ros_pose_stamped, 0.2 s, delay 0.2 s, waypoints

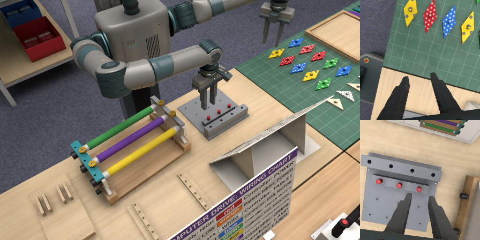R 503 102 981, 0 0 -100, 15 -99 0, 35. L 397 499 1059, 0 0 -100, 87 50 0, 45. Base. Camera 1224 -378 1902, -58 28 -76, 49 87 -6
right_pose: {position: {x: 0.5026, y: 0.1017, z: 0.9813}, orientation: {x: 0.997, y: 0.077, z: 0.000, w: 0.002}}
right_gripper: {position: 0.0352}
left_pose: {position: {x: 0.3972, y: 0.4990, z: 1.0594}, orientation: {x: -0.501, y: -0.865, z: 0.001, w: 0.001}}
left_gripper: {position: 0.0453}
base: {forward: 0.0000, left: 0.0000, turn_left: 0.000}

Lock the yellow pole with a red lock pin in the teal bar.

right_pose: {position: {x: 0.5025, y: 0.1021, z: 0.9404}, orientation: {x: 0.997, y: 0.076, z: 0.000, w: 0.000}}
left_pose: {position: {x: 0.3972, y: 0.4983, z: 1.0596}, orientation: {x: -0.504, y: -0.864, z: 0.004, w: -0.004}}
base: {forward: 0.0000, left: 0.0002, turn_left: 0.000}
